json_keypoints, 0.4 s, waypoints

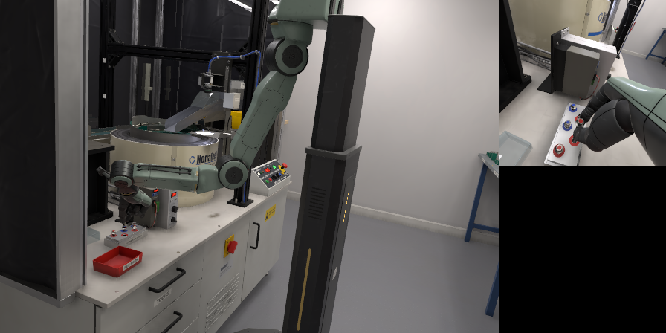R 543 193 100, 37 -1 -93, -6 -100 -2, 0, tips 19 45 148, 22 66 150, 8 53 76, -13 52 68. Base. Camera -388 1190 638, 41 -88 -23, -89 -44 10
{"arm": {"points": [498.1, 193.7, 211.3, 543.6, 202.7, 100.1, 542.3, 182.8, 99.8], "thumb": [19.2, 45.0, 148.0], "index": [22.5, 66.0, 150.4], "middle": [8.4, 53.5, 76.4], "ring": [-13.4, 51.7, 67.7]}, "base": [0.0, 0.0, 0.000]}

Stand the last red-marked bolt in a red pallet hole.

{"arm": {"points": [498.8, 193.0, 207.6, 543.6, 202.9, 96.2, 542.3, 182.6, 95.7], "thumb": [21.5, 48.5, 147.0], "index": [22.5, 61.0, 148.4], "middle": [8.4, 53.8, 77.1], "ring": [-13.4, 51.3, 68.0]}}
